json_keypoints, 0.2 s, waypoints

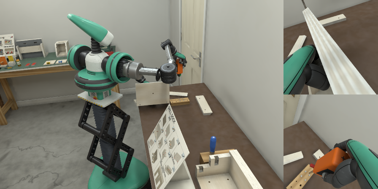R 469 -357 310, 1 0 -100, 86 -51 0, 36, tips 15 23 124, 24 73 125, 7 74 126, -10 43 56, -22 41 51. L 307 -208 88, -30 -30 -91, -70 72 0, 12, tips 16 -32 124, 19 -60 126, 4 -59 125, -12 -57 121, -27 -56 109. Base. Camera -924 -1190 971, 66 58 -48, 63 -78 -8
{"right": {"points": [468.5, -357.2, 429.6, 445.3, -342.4, 309.4, 493.4, -371.0, 309.7], "thumb": [15.5, 22.7, 124.1], "index": [23.6, 73.0, 125.3], "middle": [6.7, 74.3, 125.6], "ring": [-9.8, 42.7, 55.9], "little": [-21.8, 41.4, 51.3]}, "left": {"points": [343.3, -172.3, 197.2, 295.9, -196.5, 88.4, 318.5, -219.6, 88.6], "thumb": [16.4, -32.2, 123.9], "index": [19.0, -60.2, 126.0], "middle": [3.8, -58.8, 125.1], "ring": [-12.2, -57.2, 121.1], "little": [-26.7, -55.9, 108.6]}, "base": [0.0, 0.0, 0.000]}

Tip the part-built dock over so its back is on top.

{"right": {"points": [467.7, -356.6, 431.0, 451.1, -345.7, 310.9, 486.3, -366.6, 311.1], "thumb": [18.8, 56.7, 112.1], "index": [21.6, 54.1, 120.3], "middle": [5.6, 58.0, 119.7], "ring": [-9.9, 42.2, 56.0], "little": [-21.4, 41.2, 52.0]}, "left": {"points": [353.4, -161.5, 200.6, 304.4, -195.9, 96.1, 318.3, -210.2, 96.2], "thumb": [16.2, -67.4, 106.9], "index": [19.8, -36.3, 115.7], "middle": [4.6, -48.1, 120.0], "ring": [-12.0, -54.7, 120.1], "little": [-26.9, -55.3, 108.8]}, "base": [0.1, 0.1, 0.000]}
